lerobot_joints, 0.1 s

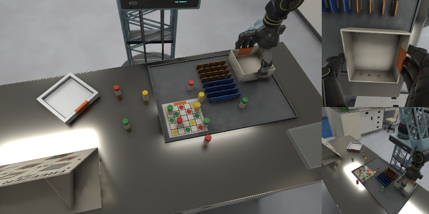R joints -13 39 45 119 -44 40 -102, 425 423 931, 0 0 -100, -99 -17 0, 130, tips 0 -78 176, 30 75 178, 0 75 178, -30 75 178. Torso joints 530. Camera 1022 31 1583, -51 2 -86, 4 100 0
{"j1.pos": -12.9, "j2.pos": 38.6, "j3.pos": 45.2, "j4.pos": 119.5, "j5.pos": -43.7, "j6.pos": 39.8, "j7.pos": -102.3, "grip.pos": 85, "thumb_x.pos": 0.0, "thumb_y.pos": -78.4, "thumb_z.pos": 175.8, "index_x.pos": 30.3, "index_y.pos": 74.8, "index_z.pos": 178.3, "middle_x.pos": 0.0, "middle_y.pos": 74.8, "middle_z.pos": 178.3, "ring_x.pos": -30.3, "ring_y.pos": 74.7, "ring_z.pos": 178.3, "t1.pos": 530.0}

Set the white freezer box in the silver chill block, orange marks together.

{"j1.pos": -12.9, "j2.pos": 38.6, "j3.pos": 45.2, "j4.pos": 119.5, "j5.pos": -43.7, "j6.pos": 39.8, "j7.pos": -102.3, "grip.pos": 75, "thumb_x.pos": 0.0, "thumb_y.pos": -58.9, "thumb_z.pos": 179.9, "index_x.pos": 30.3, "index_y.pos": 67.3, "index_z.pos": 180.3, "middle_x.pos": 0.0, "middle_y.pos": 67.7, "middle_z.pos": 180.4, "ring_x.pos": -30.3, "ring_y.pos": 67.6, "ring_z.pos": 180.4, "t1.pos": 530.0}
